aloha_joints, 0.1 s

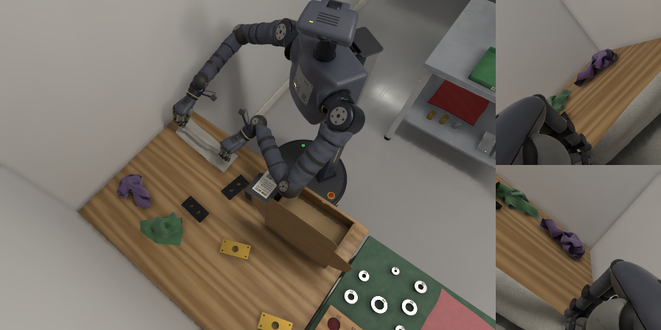R joints 33 54 -49 97 51 -22 9, 605 -228 68, 36 21 -91, 79 45 42, 0, tips 15 40 125, 22 50 126, 5 50 126, -12 47 122, -28 49 109. L joints 47 17 -88 112 -15 -101 91, 482 2 68, 42 6 -91, -90 -12 -42, 0, tips 15 -40 125, 21 -51 126, 3 -48 125, -13 -47 122, -28 -49 109. Torso joints 730. Base. Camera 586 725 1386, -13 -43 -89, -93 37 -5
[0.812, 0.298, -1.541, 1.955, -0.263, -1.768, 1.583, 0.00, 0.015, -0.040, 0.125, 0.021, -0.051, 0.126, 0.003, -0.048, 0.125, -0.013, -0.047, 0.122, -0.028, -0.049, 0.109, 0.570, 0.939, -0.862, 1.694, 0.893, -0.392, 0.156, 0.00, 0.015, 0.040, 0.125, 0.022, 0.050, 0.126, 0.005, 0.050, 0.126, -0.012, 0.047, 0.122, -0.028, 0.049, 0.109, 0.730, 0.000, 0.000, 0.000]

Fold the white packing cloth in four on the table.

[0.805, 0.302, -1.556, 1.956, -0.288, -1.758, 1.595, 0.00, 0.018, -0.070, 0.110, 0.019, -0.032, 0.118, 0.005, -0.041, 0.121, -0.012, -0.048, 0.122, -0.028, -0.050, 0.109, 0.549, 0.941, -0.855, 1.693, 0.882, -0.360, 0.157, 0.00, 0.018, 0.071, 0.110, 0.020, 0.033, 0.118, 0.005, 0.042, 0.121, -0.012, 0.048, 0.122, -0.028, 0.050, 0.109, 0.730, 0.000, 0.000, 0.000]
